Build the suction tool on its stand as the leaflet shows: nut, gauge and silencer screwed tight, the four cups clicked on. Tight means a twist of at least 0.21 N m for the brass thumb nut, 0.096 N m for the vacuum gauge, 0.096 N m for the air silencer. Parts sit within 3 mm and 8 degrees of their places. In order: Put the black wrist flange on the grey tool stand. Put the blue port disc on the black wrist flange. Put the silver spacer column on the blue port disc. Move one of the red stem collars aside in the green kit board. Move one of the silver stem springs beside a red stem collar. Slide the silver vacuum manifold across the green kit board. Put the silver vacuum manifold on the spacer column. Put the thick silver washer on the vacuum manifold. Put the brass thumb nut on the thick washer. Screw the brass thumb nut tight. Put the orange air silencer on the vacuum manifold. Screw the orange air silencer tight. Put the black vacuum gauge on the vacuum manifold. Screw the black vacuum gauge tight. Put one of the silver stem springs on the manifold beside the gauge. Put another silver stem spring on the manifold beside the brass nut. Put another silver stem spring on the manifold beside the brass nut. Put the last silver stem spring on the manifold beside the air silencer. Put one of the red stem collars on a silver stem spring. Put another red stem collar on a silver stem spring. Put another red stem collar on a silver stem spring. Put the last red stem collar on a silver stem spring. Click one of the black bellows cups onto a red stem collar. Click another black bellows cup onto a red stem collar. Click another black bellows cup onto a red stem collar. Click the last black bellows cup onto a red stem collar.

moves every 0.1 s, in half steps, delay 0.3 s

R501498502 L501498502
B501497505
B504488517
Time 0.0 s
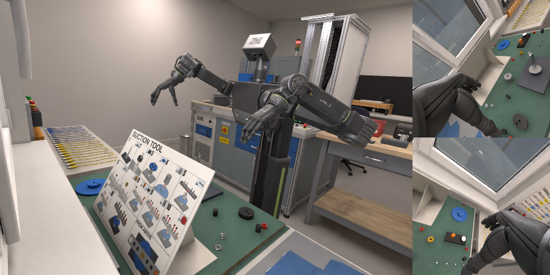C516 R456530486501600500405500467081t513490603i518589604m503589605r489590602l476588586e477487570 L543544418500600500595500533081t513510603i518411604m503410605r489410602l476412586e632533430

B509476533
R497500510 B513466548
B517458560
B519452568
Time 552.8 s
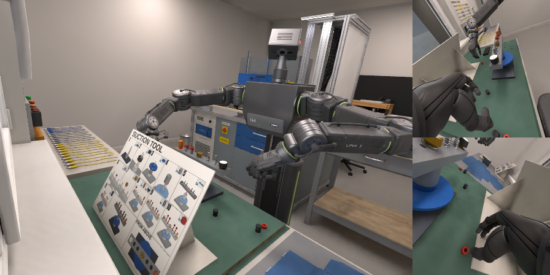C516 R457595444501600501548500412028t512519604i520560606m506560605r491534555l482532550e471530529 L547572404505596526598501478017t514481590i514440592m505463562r492466555l482467550e641528395

hold
R501500502
hold
hold
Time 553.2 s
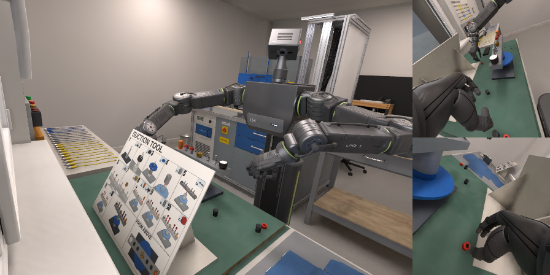C516 R455600443501600501549500413028t512519604i520560606m506560605r491534555l482532550e472533527 L548572404505596526598501478017t514481590i514440592m505463562r492466555l482467550e641528395

R501516502
R501534504
R501548504
R501548504
R501538504
R501526502
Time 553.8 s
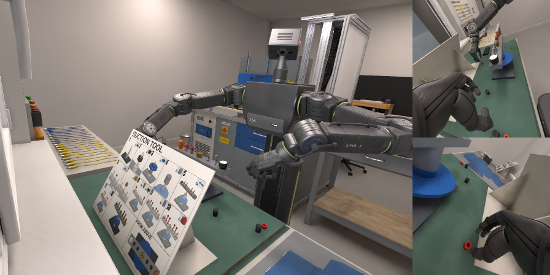C516 R455602444500600501548500413028t512519604i520560606m506560605r491534555l482532550e472534526 L548572404505596526598501478017t514481590i514440592m505463562r492466555l482467550e641528395

R501518502
R501514502
hold
R501504502
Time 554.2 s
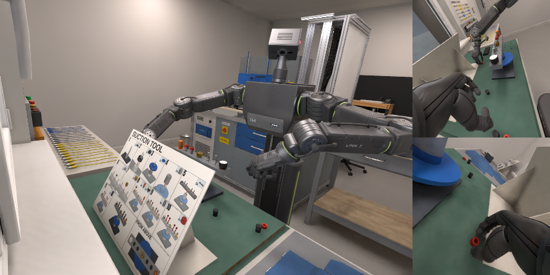C516 R455609444501600501548500413028t512519604i520560606m506560605r491534555l482532550e474539525 L548572404505596526598501478017t514481590i514440592m505463562r492466555l482467550e641528395

hold
hold
Rt501503500i500496500m500497500
Rt501505500i500494500m500495500
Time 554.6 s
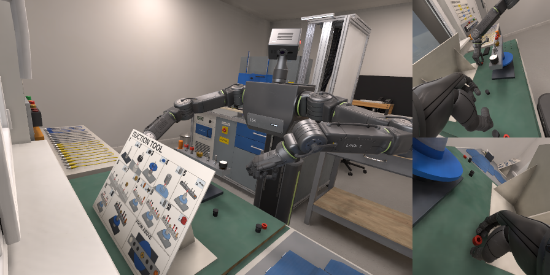C516 R455611444500600501548500412028t512519604i520560606m506560605r491534555l482532550e474540524 L548572404505596526598501478017t514481590i514440592m505463562r492466555l482467550e641528395

Ri500493500m500495500
Rt500504500i500493500m500495500
Rt500503501m500495500
Rt500503500m500495500
Rt500504500
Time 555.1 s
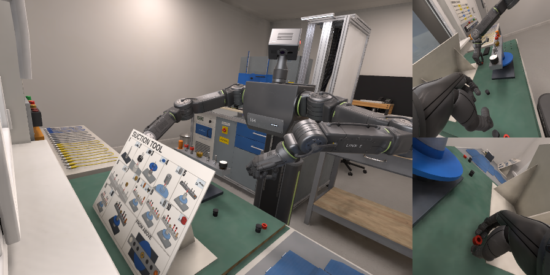C516 R455611444500600501548500413019t513523604i520554606m506556605r491534555l482532550e474540524 L548572404505596526598501478017t514481590i514440592m505463562r492466555l482467550e641528395

Rt500504499i499496499m499498499r500500499
Rr500500498l501501498
Rt500505499i499495499m500497499
Ri500496499m500497499r500500498
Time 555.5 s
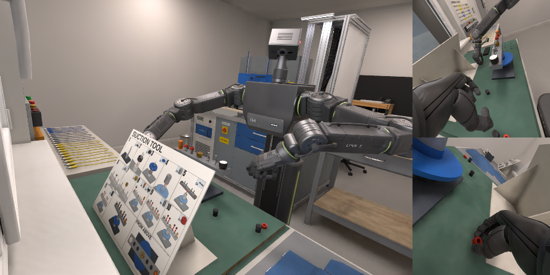C516 R455611444500600501548500413013t513525605i520550606m506551606r491534555l482532550e474540524 L548572404505596526598501478017t514481590i514440592m505463562r492466555l482467550e641528395

hold
hold
Ri499498499r500501499l500500499
hold
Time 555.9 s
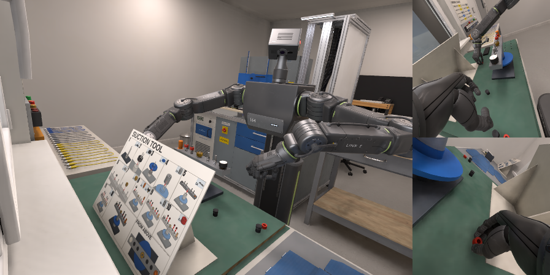C516 R455611444500600501548500413012t512525605i520548606m505551606r491534553l482533548e474540524 L548572404505596526598501478017t514481590i514440592m505463562r492466555l482467550e641528395

Rt501504499
hold
R501492502t501505498
R501482502
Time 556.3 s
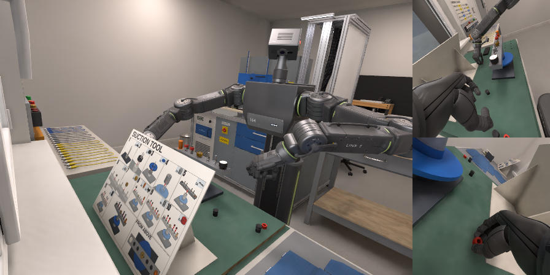C516 R455611444500600501548500413012t512525605i520548606m505551605r492534552l482533547e474540524 L548572404505596526598501478017t514481590i514440592m505463562r492466555l482467550e641528395

R499472502
R499466502t500505499e493478502
R499464502i500497499e493476504
R501464502e493476504
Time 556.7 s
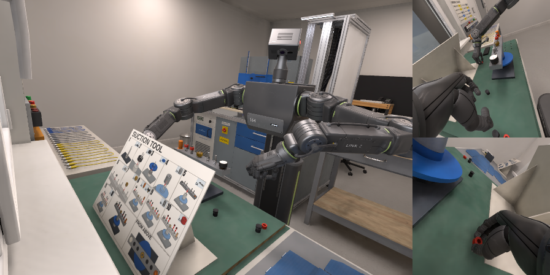C516 R455610444500600501549500413012t513525604i520549606m505551605r492534552l482533547e474539524 L548572404505596526598501478017t514481590i514440592m505463562r492466555l482467550e641528395

R503474503
hold
hold
hold
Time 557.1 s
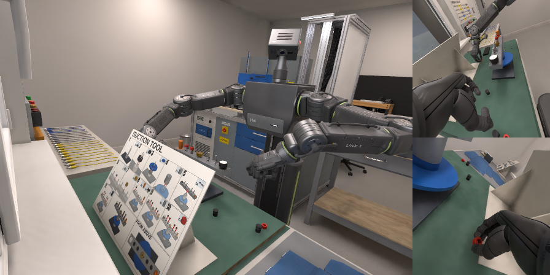C516 R455604444500600501548500412012t512525605i520548605m505551605r492534552l482533547e472536526 L548572404505596526598501478017t514481590i514440592m505463562r492466555l482467550e641528395

hold
R528466504498504499500
R556432507494508498500
R582404512495512496500
R594392513493514496500e482422559
